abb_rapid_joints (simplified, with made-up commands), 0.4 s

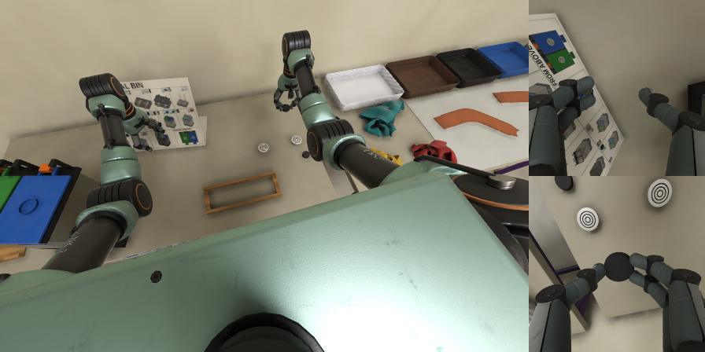R joints 48 3 59 2 -106 -77, 648 -265 192, 0 0 -100, 26 97 0, 25, tips 0 -21 145, 12 22 146, -12 21 146. L joints 43 6 64 5 -107 -37, 628 286 177, 0 -1 -100, -82 57 0, 51, tips 0 35 146, 12 -34 147, -12 -33 147. Torso joints 770. Base. Camera 120 -15 749, 39 -12 -91, -27 -96 0
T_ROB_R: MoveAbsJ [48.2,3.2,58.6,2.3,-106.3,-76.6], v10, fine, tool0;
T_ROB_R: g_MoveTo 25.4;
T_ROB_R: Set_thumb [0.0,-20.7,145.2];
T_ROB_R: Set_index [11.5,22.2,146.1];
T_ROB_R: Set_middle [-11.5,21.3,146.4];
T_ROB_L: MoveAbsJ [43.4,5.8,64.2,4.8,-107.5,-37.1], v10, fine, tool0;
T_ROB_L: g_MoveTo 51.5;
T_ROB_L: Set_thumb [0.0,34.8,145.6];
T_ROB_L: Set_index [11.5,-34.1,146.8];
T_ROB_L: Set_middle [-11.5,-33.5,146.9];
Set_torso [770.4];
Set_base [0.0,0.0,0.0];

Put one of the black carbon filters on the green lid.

T_ROB_R: MoveAbsJ [48.2,3.4,58.6,2.4,-106.5,-76.7], v300, fine, tool0;
T_ROB_R: g_MoveTo 10.6;
T_ROB_R: Set_thumb [0.0,-8.7,141.1];
T_ROB_R: Set_index [11.5,13.5,143.4];
T_ROB_R: Set_middle [-11.5,11.4,143.4];
T_ROB_L: MoveAbsJ [43.2,5.7,64.6,4.6,-107.7,-37.0], v300, fine, tool0;
T_ROB_L: g_MoveTo 51.6;
T_ROB_L: Set_thumb [0.0,34.9,145.6];
T_ROB_L: Set_index [11.5,-33.4,146.9];
T_ROB_L: Set_middle [-11.5,-33.6,146.8];
Set_base [-13.7,-2.8,-8.1];
